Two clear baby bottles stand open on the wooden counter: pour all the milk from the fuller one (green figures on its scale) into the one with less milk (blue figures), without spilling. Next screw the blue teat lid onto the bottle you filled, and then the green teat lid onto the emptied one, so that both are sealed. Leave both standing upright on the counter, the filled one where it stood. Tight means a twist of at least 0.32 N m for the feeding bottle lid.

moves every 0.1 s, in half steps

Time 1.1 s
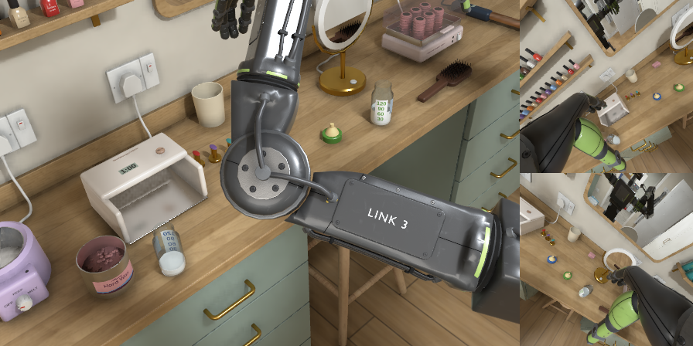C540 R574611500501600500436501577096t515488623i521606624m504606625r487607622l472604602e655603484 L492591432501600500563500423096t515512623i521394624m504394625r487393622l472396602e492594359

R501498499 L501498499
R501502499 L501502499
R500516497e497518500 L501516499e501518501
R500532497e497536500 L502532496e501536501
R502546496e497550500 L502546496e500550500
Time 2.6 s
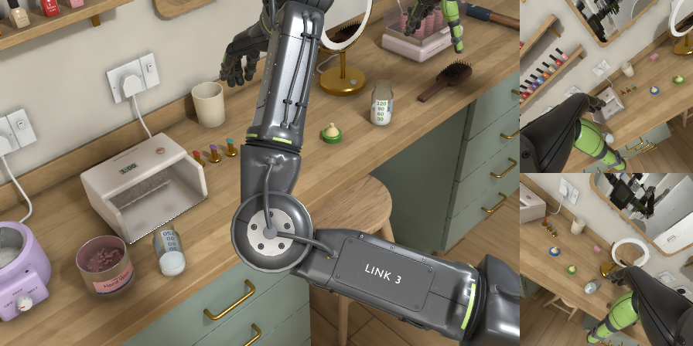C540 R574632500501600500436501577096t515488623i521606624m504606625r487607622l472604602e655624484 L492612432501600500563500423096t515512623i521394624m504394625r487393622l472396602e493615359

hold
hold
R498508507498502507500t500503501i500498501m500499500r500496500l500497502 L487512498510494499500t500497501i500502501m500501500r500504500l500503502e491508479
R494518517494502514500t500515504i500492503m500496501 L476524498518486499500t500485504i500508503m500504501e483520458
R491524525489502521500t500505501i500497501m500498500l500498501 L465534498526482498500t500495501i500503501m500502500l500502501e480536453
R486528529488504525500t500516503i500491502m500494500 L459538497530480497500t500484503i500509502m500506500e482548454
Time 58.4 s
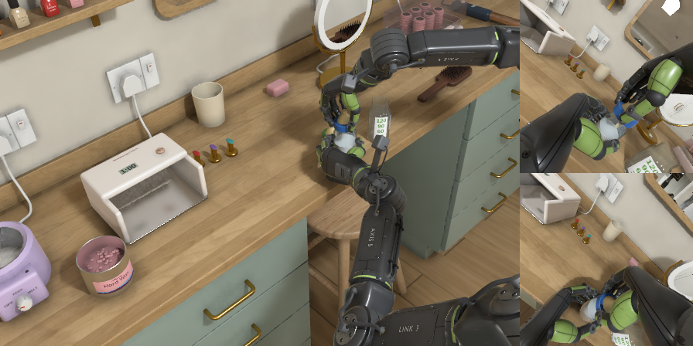C540 R527675493503600497427504568034t514520624i521564625m505573625r488570621l472566609e620631479 L531689493524520595597501475043t517484625i521426626m504426626r488428621l472433609e525693370

R498506507503584500500
R500506506501586499500
R501506507501584499500
R503506506503584500500
R504504504503586500500t504536488r500495499
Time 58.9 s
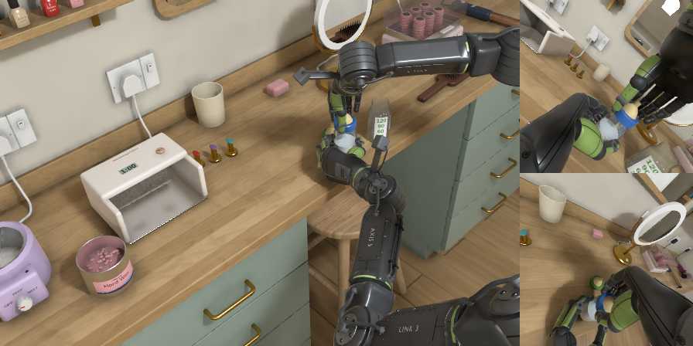C540 R526675496501600498502502600034t514520624i522564625m505573625r488570621l472566609e604629471 L531689493524520595597501475043t516484625i521426626m504426626r488428621l472433609e525693370

R506504503501582499500
R504504502501570499500
R506504500503554500500
R506504497500532500500
R503504497 Lt504457486l500501500
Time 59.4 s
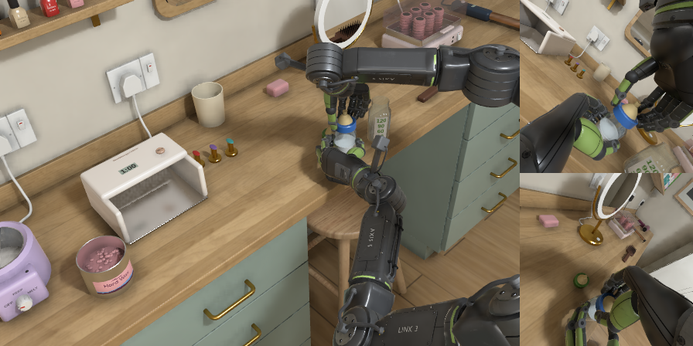C540 R527675498500600500553500585034t515520624i522565625m505573625r488570621l472566609e589629457 L531689493524520595597501475043t516484625i521427626m504426626r488428621l472433609e525693370

hold
hold
R502502496t503528492i499488496m500490497r501496499
R502502496500498500500t501510498i499496499m500497499r500499500
R500502494500486500500t500499500i500501500m500501500r500501500l500501500
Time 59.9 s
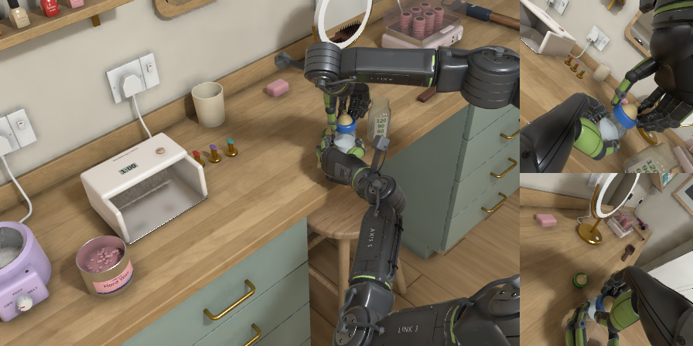C540 R527675498500600499554500584035t515519624i522565625m505574625r488570621l472566609e589629456 L531689493524520595597501475043t516484625i521427626m504426626r488428621l472434609e525693370

R500502494499470501500t500497500i500503500m500503500r500503500l500504500
R499502493497446500500t499495500i500504500m500505500r500505500l500506500
R500498492496424498500t499485499i500520500m500516500r500515501l500521500
R502496490499410499500t499485499i499525499r500515501l499521499e576502563
R503496489499404499500t500491500i499518499m500508500r500511500l501514498e579506558
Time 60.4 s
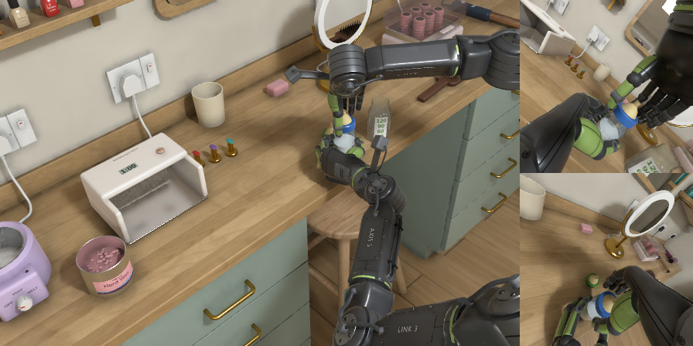C540 R527675496502600499502501600067t515506624i521586625m505588625r488585622l472587610e604629470 L531689493524520595597501475043t517484625i521427626m504426626r488428621l472434609e525693370

R503496489497404500500t500498501i500504500e579506549
R505494490497404500500t500501501m499499500r500502500l501502500e578510542
R506496492497402500500i500497501l500501500e570512533
R506494492497404500500t500501500e559512524
R506496495499418501500
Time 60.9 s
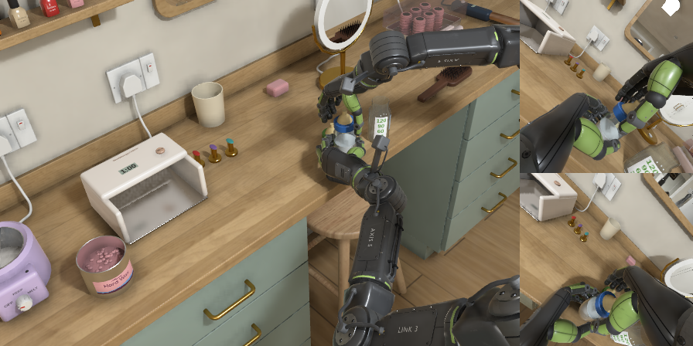C540 R528675493505600500423504564071t515504625i521589626m504589625r487590622l473591608e623631480 L531689494524520595597501475043t517484625i521427626m504426626r488428621l472434609e525694371

R503492497500434503500
R503498500499460501500
R501498499499484501500
hold
hold
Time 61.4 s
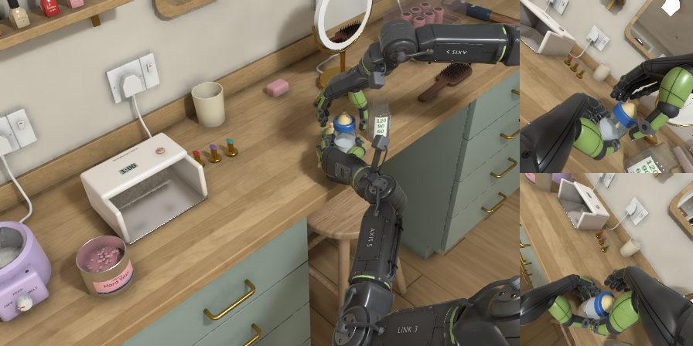C540 R529675492503600501407503536070t515504625i521589626m504589625r487590622l473591608e627633482 L531689494524520595597501475043t517484625i521427626m504427626r488428621l472434609e525693371

Rt500503500i500497500m500496500r500497500l500497501
Rt500504500i500496500m500495500r500495500l500495501
Rt500504500i500496500m500495500l500495500
Rt500504500i500496500m500495500r500495500l500496500
Rt500504500i500496500m500495500r500495500l500496500
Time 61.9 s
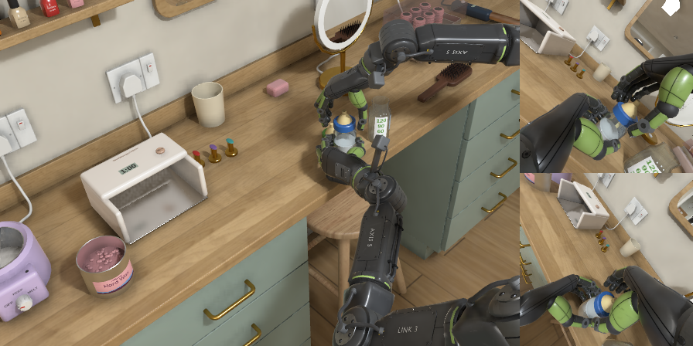C540 R529675492503600501407503536060t515509625i521584626m504583625r488584622l473585609e627633482 L531689494524520595597501475043t517484625i521427626m504427626r488428621l472434609e525693371

Rt500504500i500496500m500495500r500495500l500495500
Rt500504500i500495500m500495500r500495500l500496500
Rt500504500i500495500m500495500r500495500l500496500
Rt500504500i500495500m500495500r500495500l500496500
Rt500504500i500494500m500495500r500495500l500496500
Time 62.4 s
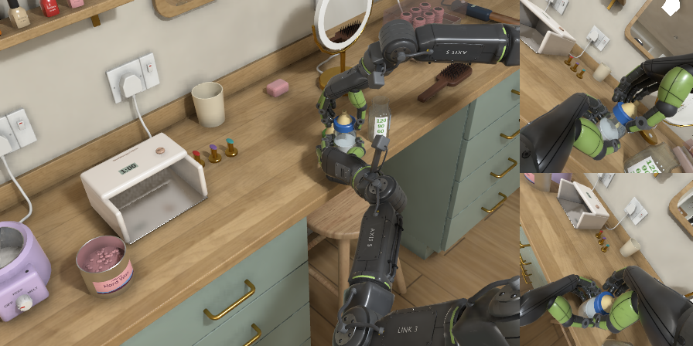C540 R529675492503600501407503536046t515515625i521577626m504575625r488576622l473578609e627633482 L531689494524520595597501475043t517484625i521427626m504427626r488428621l472434609e525693371

Rt500504500i500494500m500499500r500495500l500496500
Rt499500500i500494500r500495500l500496500
Rt500499500i500494500r500495500l500496500
R500498497500514500500i500494500r500495500l500495500
R499498499501532499500t501513498i500495498m500497499l500496500
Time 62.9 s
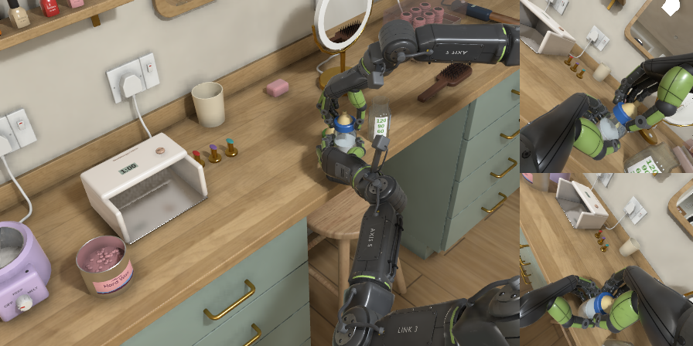C540 R529675492503600500408503540043t515514625i521569626m504575625r488569622l472571609e627633482 L531689494524520595597501475043t517485625i521427626m504427626r488428621l472434609e525693371

R499498501501552499500t502527494i500488496m500493498r500496499
R499498501503568500500t502532491i499486495m500492497r500494498
R499498501503576500500t501525494i499487496m501492498
R497498503503580500500t501527493i499484496m501490498r501493498l500498500
R498498504503580500500t501531491i499482495m501489498
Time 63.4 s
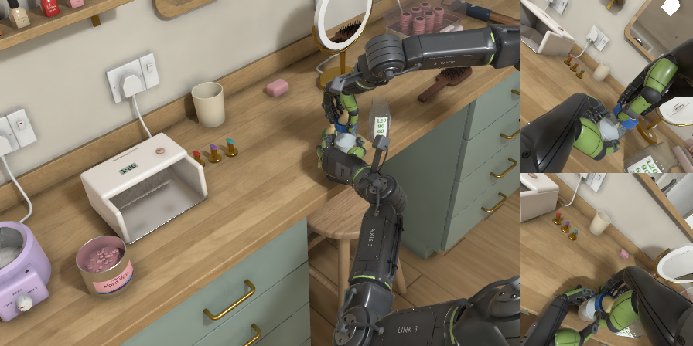C540 R528675494503600500448502585036t516519624i521567625m504573625r487568622l472568609e617629478 L531689493524520595597501475043t517485625i521427626m504427626r488428621l472434609e525693370

R500498503503578500500t502535489i499481494m500488497
R503498503503578500500t502536488r501493498
R504498502503578500500
R504498502501578499500
R504498502501578499500
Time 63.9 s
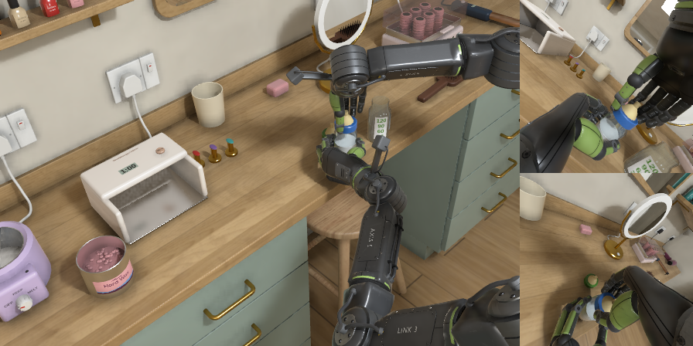C540 R528675497503600500517499599035t517520624i521567625m503573625r487568622l472567609e600628467 L531689493524520595597501475043t516485625i521427626m504427626r488428621l472434609e525693370

R504498499500568500500
R504496499500554500500
R504498496500532500500
R504498496500514500500t500535488
hold
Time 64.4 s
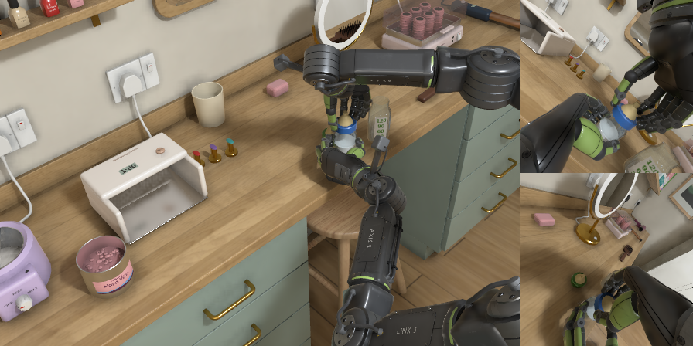C540 R528675497503600501555498583035t517520624i521567625m503573625r487568622l472567609e588629456 L531689493524520595597501475043t516485625i521427626m504427626r488428621l472434609e525693370

hold
R502496496t499530491i499484495m501490497r501494498
R502496496497496500500t499513497i500493498m500496499r500498499
R502496496497484500500t500499500i500501500m500501500r500501500l500501500
R500496494497468500500t500497500i500503500m500503500r500503500l500503500
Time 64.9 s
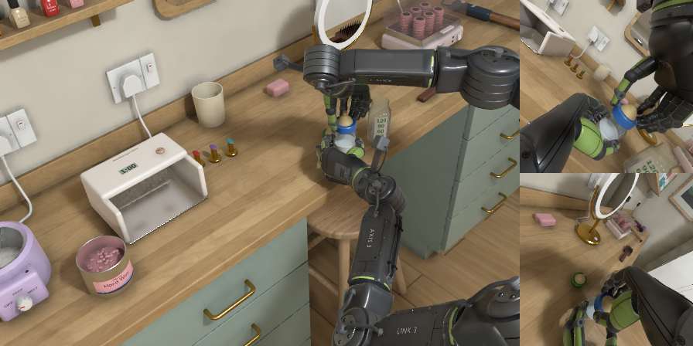C540 R528675497503600501552498585038t518518624i522568625m503574625r487569622l472567609e589629457 L531689493524520595597501475043t516485625i521427626m504427626r488428621l472434609e525693370

R500498494496444501500t499496500i500504500m500505500r500505500l500505500
R500498494496426501500t498488500i500516500m500513500r500515500l499519500e569502567
R502498493497414500500t497483499i499523499m500515500r500517500l499521499
R500500492497406500500t498490499i499516499m500509499r500514500l501515499
R502500490496404498500t499497500i500505500m500502500
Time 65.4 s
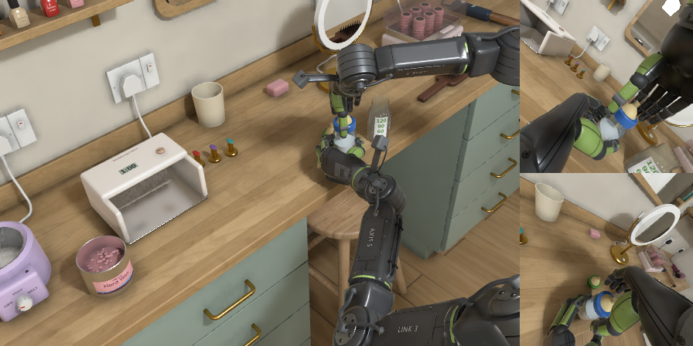C540 R527675495504600501487500599073t515502624i521591625m503590625r487587622l472590609e608628473 L531689493524520595597501475043t517485625i521427626m504427626r488428621l472434609e525693370

R502498490494402500500t500502500i500498500l501501500
R503498492496402501500
R504500493496404501500t500501500i500499500
R504500493497416500500
R504498496497432500500
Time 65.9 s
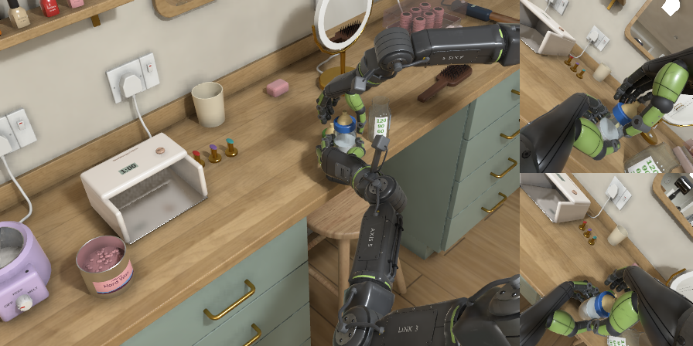C540 R529675492504600501416503554070t515504624i521589625m503589626r487590622l472591609e625631481 L531689493524520595597501475043t517485625i521427626m504427626r488428621l472434609e525693370

R503498497499456501500
R501498499499482501500
hold
hold
Rt500504500i500497500m501498500r500498500l500498501
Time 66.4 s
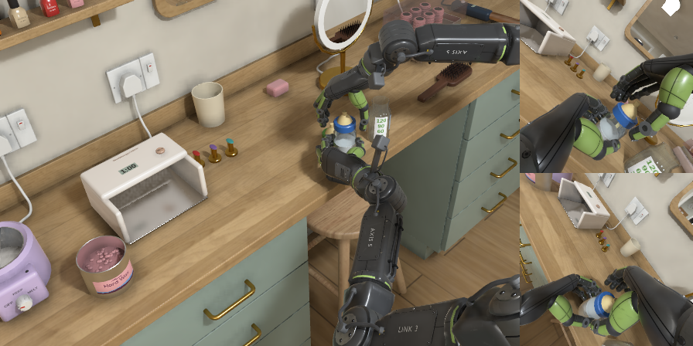C540 R529675492504600501407503536070t515504624i521589625m503589626r487590622l472591608e627632482 L531689493524520595597501475043t517485625i521427626m504427626r488428621l472434609e525693370

Rt500506500i500495500m501495500r500495500l500494501
Rt500506500i500495500m500495500l500495501
Rt500505500i500495500m500495500r500495500l500498500
Rt500505500i500495500m500495500r500495500l499502499
Rt500504500i500495500m500495500r500495500l499503498
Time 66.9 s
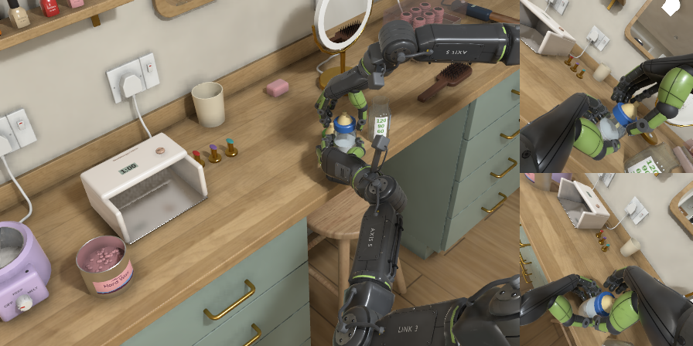C540 R529675492504600501407503536055t515512624i521582625m504582626r487583622l473582611e627632482 L531689493524520595597501475043t517485625i521427626m504427626r488428621l472434609e525693370

Rt500504500i500495500m500495500r500495500l499508498
Rt500504500i500495500m500494499r500495500
Rt500504500i500495500m500494499r500495500
Rt500504500i500495500m500495500r500495500
Rt500499500i500495500m500501500r500494500
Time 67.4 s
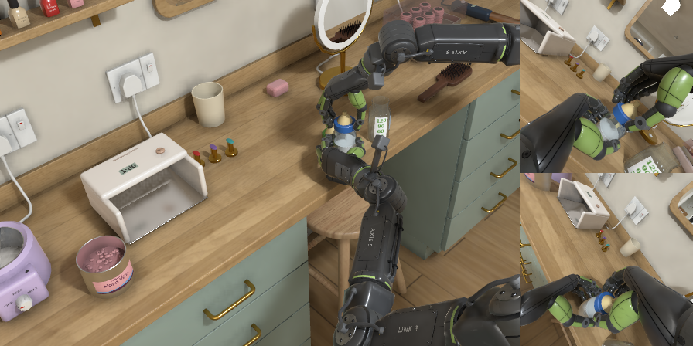C540 R529675492504600501407503536043t515516624i521574625m504575625r487575622l472590609e627632482 L531689493524520595597501475043t517485625i521427626m504427626r488428621l472434609e525693370

Ri500495500m500501500r500494500
Ri500495500r500494500
R499498499500512500500t500502500i500499500m500499500r500497500
R499498499500530500500t501517498i500493498m500495499r500497499
R499498499503550500500t502531493i500486496m500492498r500497499l500499500
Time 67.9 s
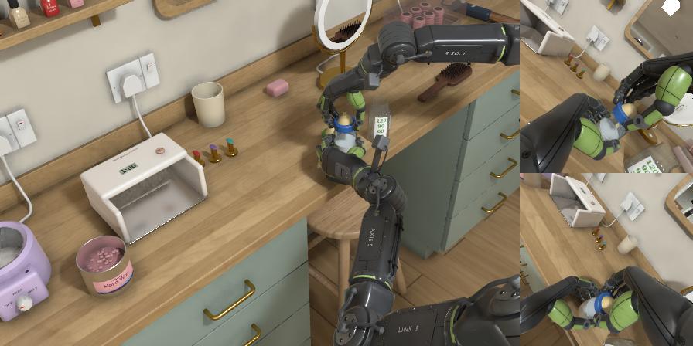C540 R529675492504600500411503546040t515517624i521569625m504575625r487569622l472590609e626632481 L531689494524520595597501475043t517485625i521427626m504427626r488428621l472434609e525693370

R499498501503566500500t503536489i499482494m500490497r501493498
R497498503503574500500t502529492i499485496m500491498r501493498l500499500
R497498503503576500500t501524494i499486496m500490498l500498501
R498496504503578500500r501494498
R500496503503578500500t500525493i499485496
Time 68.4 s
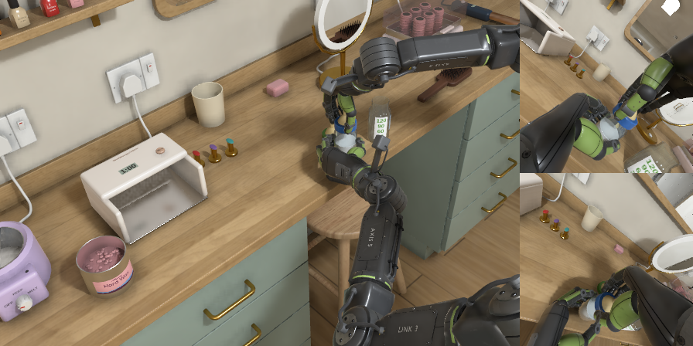C540 R527675494504600500452502587037t516520624i521568625m504574625r487569622l472588610e615628477 L531689493524520595597501475043t517485625i521427626m504427626r488428621l472434609e525693370

R500498503503576500500t501529491i499484495m501490497l500501500
R503498503503576500500t501533490i499482495m501489497e433510458
R504496502503572500500t504535488i499482494m500488496r501493498
R504498502501568499500
R506498500501558499500t509536488i499484495
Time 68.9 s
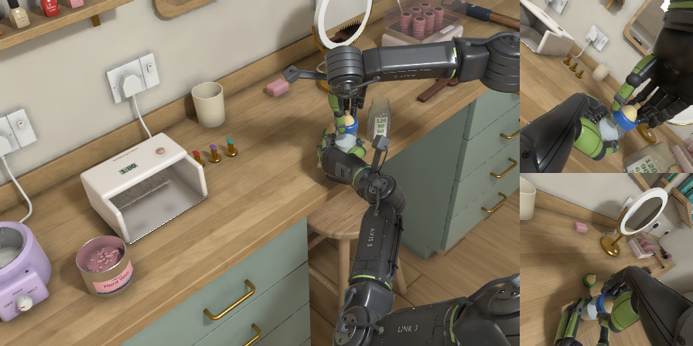C540 R527675496503600500523499597035t510520624i522565625m505574625r488572622l472588610e598629466 L531689493525520595597501474043t515485625i522427626m504426626r488428621l472434609e525693370

R506498500500550500500t511536488i499485495 Lt507457485
R506498500500542500500
R504498499500534500500
R504498496500522500500t513536488i498488496
hold
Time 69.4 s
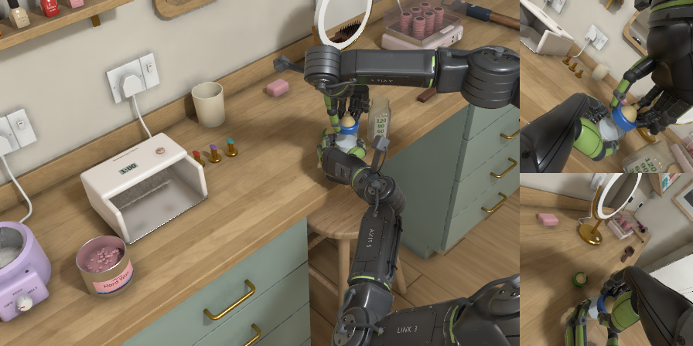C540 R528675497503600500553498585034t509520624i522563624m505574625r488573622l472588610e589629456 L531689493526520594596501473043t514485624i522428626m504426627r488427621l472434609e525693370

Rt516536488r500490497 Lt509456486i498523493
hold
Rt514532490i499490497m499489497r500491498
R504500496t496508498i500498499m500497499r500497500
Rt489475507i501507502m501506502r500505501
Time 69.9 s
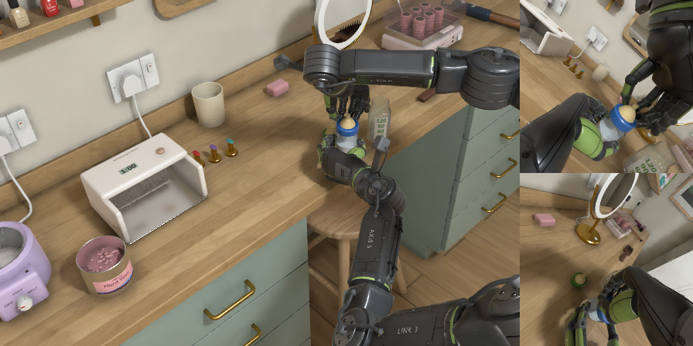C540 R528675497503600500555498584002t525545617i521556622m504568623r488568621l472588610e588629456 L531688493525519595597502474043t515486625i521429626m504427626r488429621l472434609e525693370

Rt489471507i501509502m501509502r500508501l500503499 Lt510455485r499503500
Rt489473504i501509501m500509501r500509501l500505498
Rt487473501i500518501m500514500r500513500l500508497 Lt506455485i500521494m500511496r500503500
Rt487464498i500527501m499520500r500516500l500511495 Lr501504499
Rt487467497m499514500r500514499
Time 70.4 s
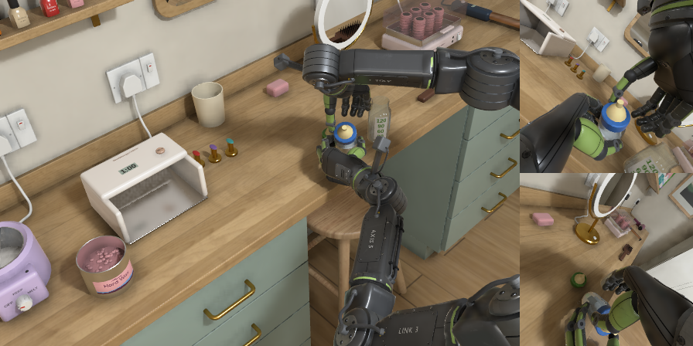C540 R528675497503600500556498583061t519509625i522581625m505588625r487586622l473595607e588629455 L531689493524520595597501475042t521486625i520429625m504429626r488433621l472434609e526693370

Rt489475495i500512500m499505500l500507497 Lt501455486m500510497r500503500
Rt499498500l499505498 Lt497458486i500525493m500512497
Rt505510503r500501500l499502499
R501484499500498500500t506513503i499501500l500498501 Lt496458486m501513496r500504499
R501464501500494500500l500495503
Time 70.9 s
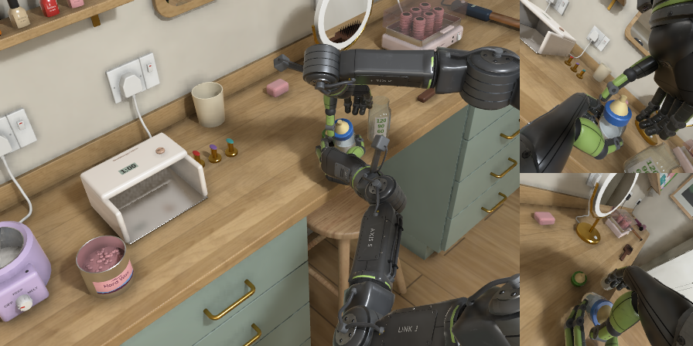C540 R528674497503600500555499584082t514497624i521593625m504593625r487594621l472599605e588629456 L531689493524520595597501475041t524483625i520426626m503427626r487434621l472434609e525693370

R503438500500490500500 Lt495458486
R504418499500488500500
R501412501499480501500 Lt494458486r501504499
R501422507499474501500
R502448514499468501500 L500490500t493458486
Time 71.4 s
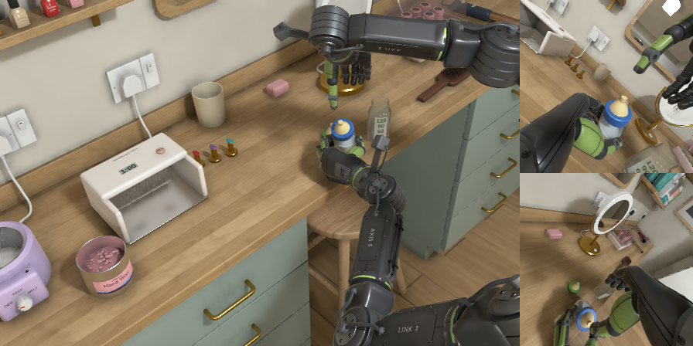C540 R528655498503600500541499591078t515500624i521593625m504593625r487594621l473593608e592618458 L531689493524520595597501475042t522484625i521426626m504427626r487434621l472434609e525693370

R502480520500464503500 L500476500
R502498526501462501500 L488464490500496500500
R502502526500462500500 L472464474500488500500e479494489
R502500523499462501500 L450474456501482501500e477500475
R501500521499462501500 L432486443501476501500e481506463
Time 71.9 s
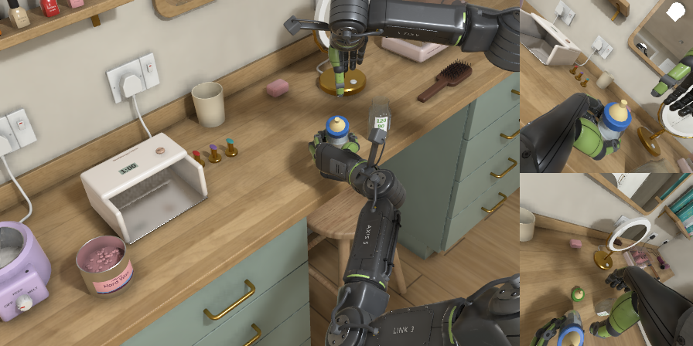C540 R528653504502600500507500600078t515500624i521593625m504593625r487594621l473593608e602617467 L524683488517520596598501483042t517484625i521427626m504426626r487432622l472434609e522692368

R502500523500464503500 L423494435500472500500e484508457
R502500526500464503500 L421496434500472500500e484508457
R502502526499462501500 L423498433499472501500e486508459
R502502523500462500500 L421498431500472503500e486506459
R501516521501462501500 L423496433501472501500i500523494r501507498e487502460
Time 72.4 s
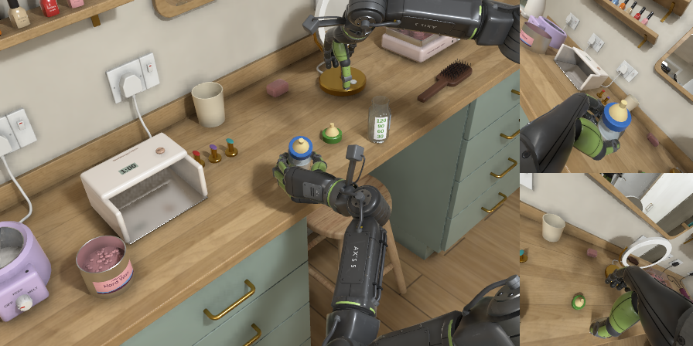C540 R528654510502600500473500596078t515500624i521593625m504593625r487594621l473593608e610619473 L502682471492521597600502508042t516484625i521427626m504426626r487432622l472434609e517694356

R498534521500462503500 L423496435500472500500e487500466
R495560518499464501500 L423496435500472500500e490498469
R491584514499468501500 L423496435500472500500e488498470
R488594508500472500500 L421496437500472500500e488496473
R491596505500476500500 L421498437499472501500e488494476
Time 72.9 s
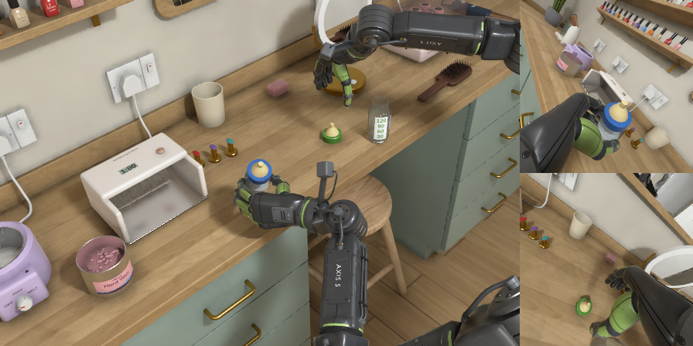C540 R525672515501600500444501583078t515500624i521593625m504593625r487594621l473593608e615630477 L480682454467521592594502533042t516484625i522427626m504426626r487432622l472434609e514693347

R493582504501480501500 L421496437500470503500e489492477
R497562503501484501500 L424496437501472501500e489492480
R500536500 L424498437500472500500e489494480
L423498435499472501500e489492483
R501498499 L424498437499472501500t501458486r501508497e489490486
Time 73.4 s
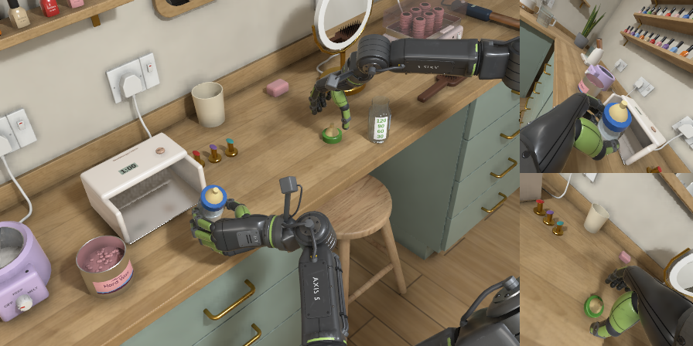C540 R524686515501600500435501576078t515500624i521593625m504593625r487594621l473593608e616637477 L458682437444521580583503556042t516484625i522427626m504426626r487432622l472434609e511691340

L425496438500472500500e489490488
L434496444500476500500e490492495
L443496454500480500500e492492497
L460498466501484501500e493494501
L475496477501488501500
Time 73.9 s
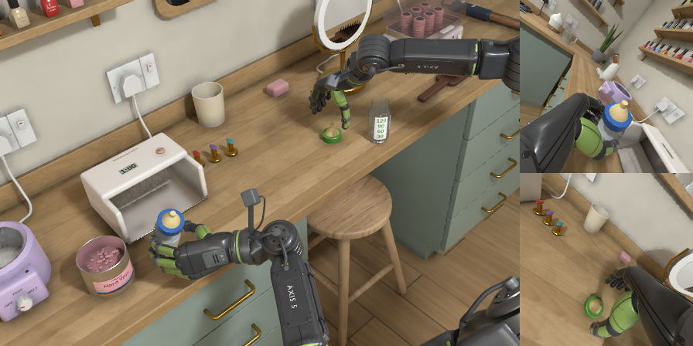C540 R524686515501600500435500576078t515500624i521593625m504593625r487594621l473593608e616637477 L441682423429521567569503572042t516484625i522427626m504426626r488432621l472434609e508689338

L489496488t502457486i498523493r501507498
hold
hold
hold
hold
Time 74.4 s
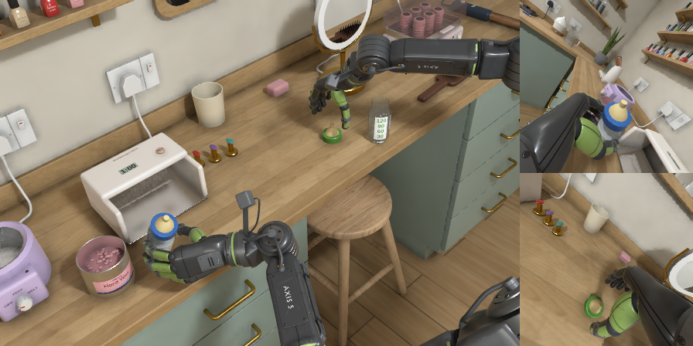C540 R524686515501600500435500576078t515500624i521593625m504593625r487594621l473593608e616637477 L439682421427521566568503574042t516484625i520427626m504426626r488432621l472434609e508689338

hold
R506498500 L504496502
hold
hold
hold
